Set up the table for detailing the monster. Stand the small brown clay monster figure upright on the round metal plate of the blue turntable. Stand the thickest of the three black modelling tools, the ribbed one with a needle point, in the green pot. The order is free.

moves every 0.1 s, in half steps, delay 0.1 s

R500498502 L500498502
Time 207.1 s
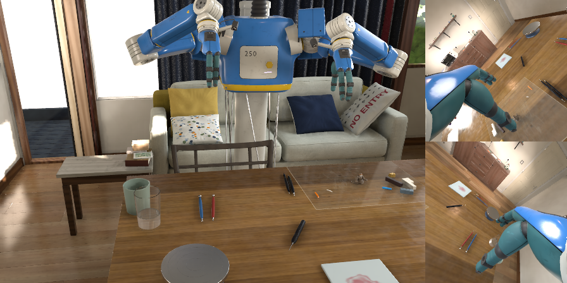C522 R503559525503600507501507400096t515488623i521606624m504606625e437546592 L605573545504600498501502600096t515512623i521394624m504394625e669561608

B500499503
B499497509
B498493518
R498496504 B498489528
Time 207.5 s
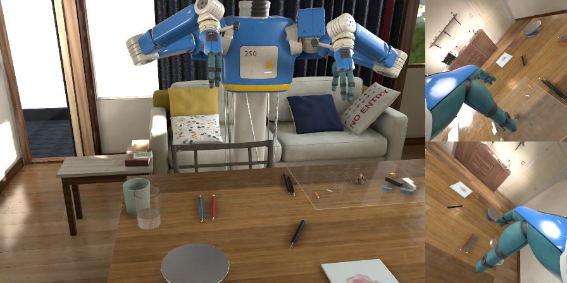C522 R507559524502600507505507400096t515488623i521606624m504606625e438546589 L609573548504600498498502600096t515512623i521394624m504394625e669561612

B497485537
B496482546
B496480554
B496477562
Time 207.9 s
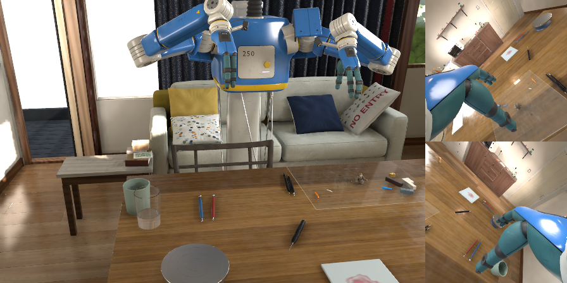C522 R518559521502600507517507402096t515488623i521606624m504606625e442546577 L616573557504600498486502599096t515512623i521394624m504394625e669561629

L498496502 B495474568
B495472574
B495471578
B494469581
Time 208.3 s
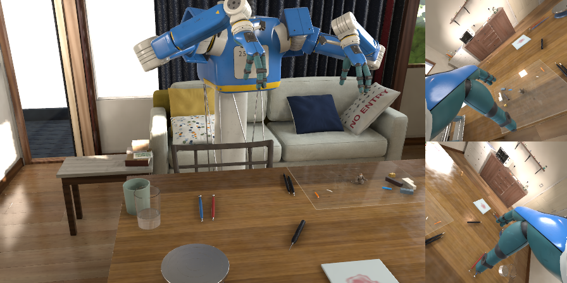C522 R539559520500600507537507407096t515488623i521606624m504606625e453546559 L627573575504600499466502594096t515512623i521394624m504394625e664561657

B494468584
B495468585
B495468585
B494468583
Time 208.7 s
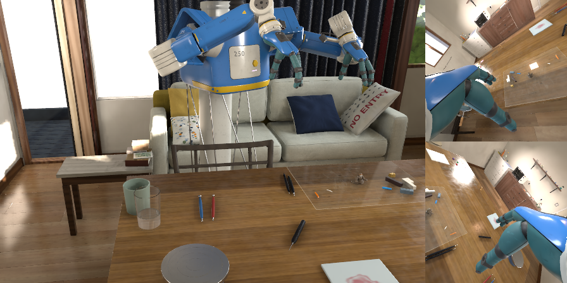C522 R562559524498600507558507419096t515488623i521606624m504606625e470546540 L635573599504600500444502583096t515512623i521394624m504394625e650561687

B494469581
B495471577
B495472574
B495474568
